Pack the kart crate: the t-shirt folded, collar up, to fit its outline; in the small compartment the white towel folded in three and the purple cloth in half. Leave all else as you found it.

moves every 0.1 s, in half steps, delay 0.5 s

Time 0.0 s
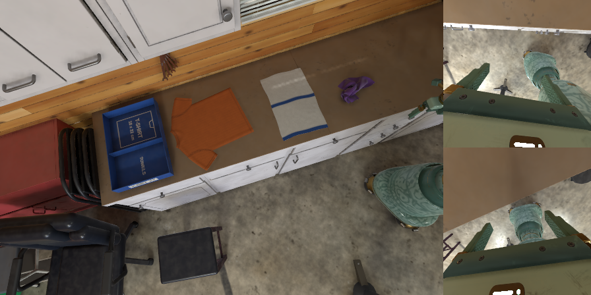C570 R791779421501600500600499510110e862726412 L706766374500600501599500510110e696703302

hold
B501503501
B503510504
R498500499 L498500499 B505521507
B508531511
B510540515
B512548518
B514555520
B515560522
B515563523
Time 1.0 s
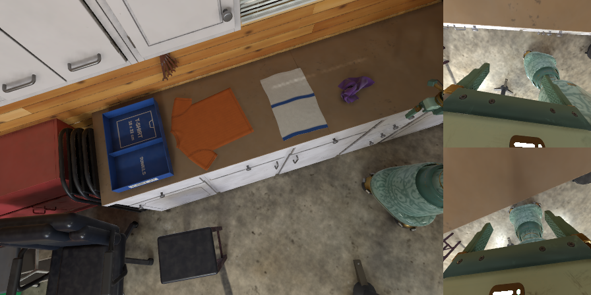C570 R781779422500600499599500512110e852727414 L697766373500600501599500512110e688703301

B516564523
B516563523
B515560522
B513555520
B512548517
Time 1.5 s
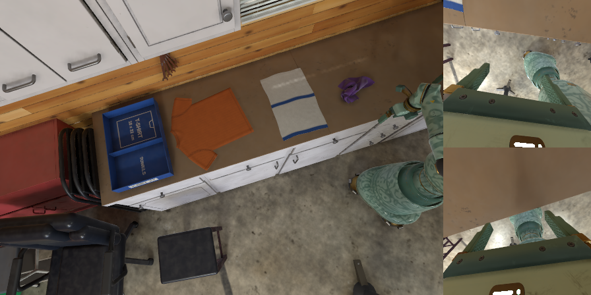C570 R744780423501600499598499519110e815727421 L663766368500600501598500519110e660703296

B510540514
B508531511
B505520507
B502509504
B500504501
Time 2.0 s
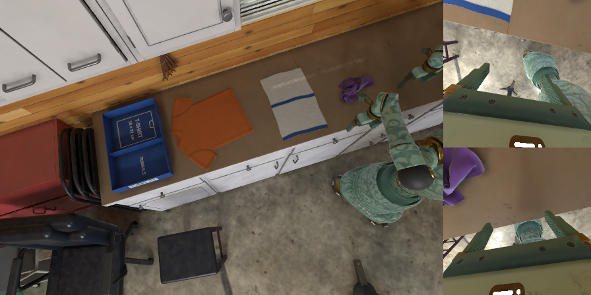C570 R705780422501600500596499526110e777727425 L629766361500600501596500527110e631703289

B500505500
B501508500
B501512500
B500515500
B500519500
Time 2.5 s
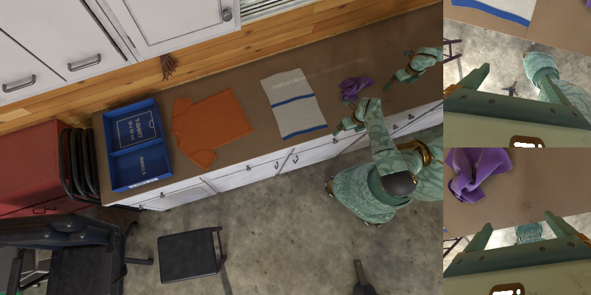C570 R693779420501600500596499529110e764726425 L618766358500600501596500529110e622703286

B501523500
B501527500
B501530500
B502533500
B502537500
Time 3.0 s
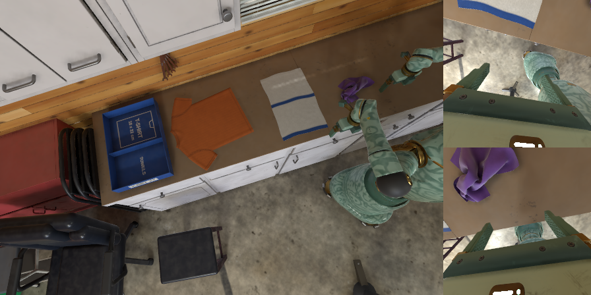C570 R688780419501600499596499529110e760727424 L613766357500600501596500529110e618703285

B502540500
B501543500
B502545500
B502548500
B502550500
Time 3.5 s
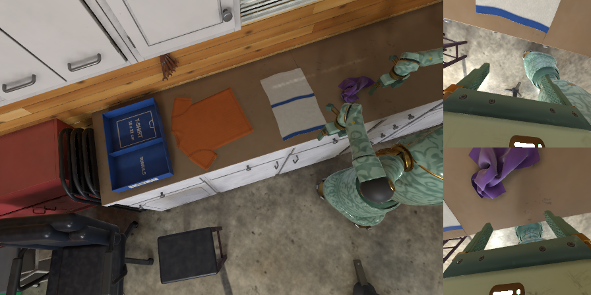C570 R671779415501600500596500529110e742727420 L596766352500600501596500529110e600703280

B502552500
B502554500
B502556500
B502558500
B502559500
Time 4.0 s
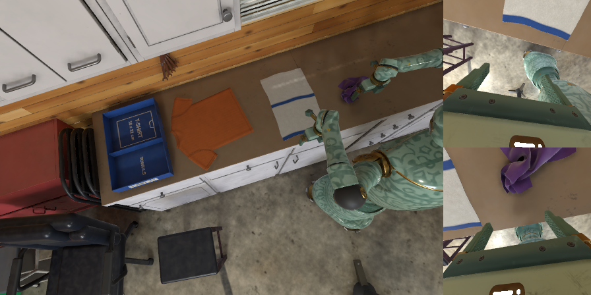C570 R648780409501600500596499529110e719727414 L573766346500600501596500529110e577703274

B503560500
B503561500
B502561500
B502562500
B502562501
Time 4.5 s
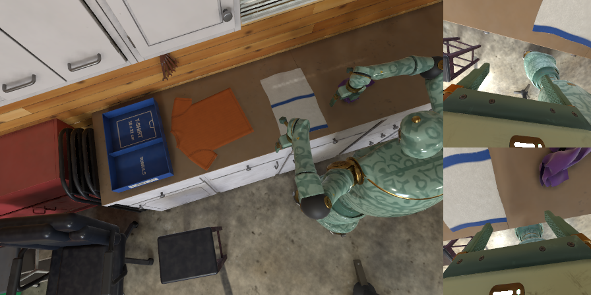C570 R622779402501600500596499529110e697727408 L548766340500600501596500529110e555703268

B503562500
B503561500
B502561500
B502560500
B502559500
